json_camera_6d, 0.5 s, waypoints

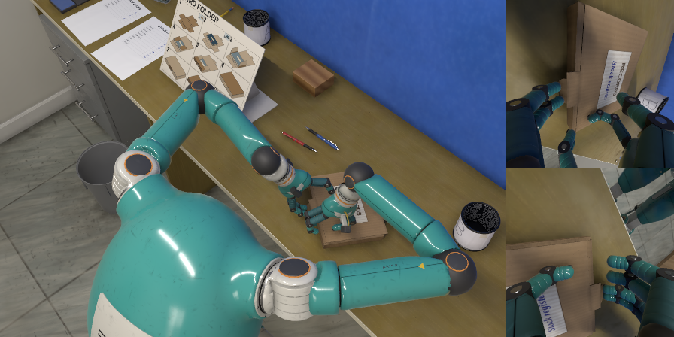R 192 164 1437, -25 61 75, -96 -4 -28, 42, tips 0 -30 129, 12 30 131, -12 30 131. L 180 90 1467, 63 47 62, 76 -51 -39, 80, tips 0 49 146, 12 -49 146, -12 -47 147. Base. Camera 1302, -7 -60 -80
{"right": {"position": [0.192, 0.164, 1.437], "rotation": [0.139, 0.791, -0.596, -0.959, -0.043, -0.281], "gripper": 0.042, "thumb": [0.000, -0.030, 0.129], "index": [0.012, 0.030, 0.131], "middle": [-0.012, 0.030, 0.131]}, "left": {"position": [0.180, 0.090, 1.467], "rotation": [-0.136, -0.721, 0.680, 0.764, -0.513, -0.392], "gripper": 0.080, "thumb": [0.000, 0.049, 0.146], "index": [0.012, -0.049, 0.146], "middle": [-0.012, -0.047, 0.147]}, "base": [0.000, 0.000, 0.000]}

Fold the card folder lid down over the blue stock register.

{"right": {"position": [0.194, 0.168, 1.443], "rotation": [0.142, 0.788, -0.600, -0.950, -0.061, -0.305], "gripper": 0.048, "thumb": [0.000, -0.036, 0.131], "index": [0.012, 0.030, 0.131], "middle": [-0.012, 0.030, 0.131]}, "left": {"position": [0.182, 0.092, 1.472], "rotation": [-0.136, -0.720, 0.680, 0.762, -0.514, -0.393], "gripper": 0.079, "thumb": [0.000, 0.049, 0.146], "index": [0.012, -0.047, 0.146], "middle": [-0.012, -0.047, 0.147]}, "base": [0.000, 0.000, 0.001]}
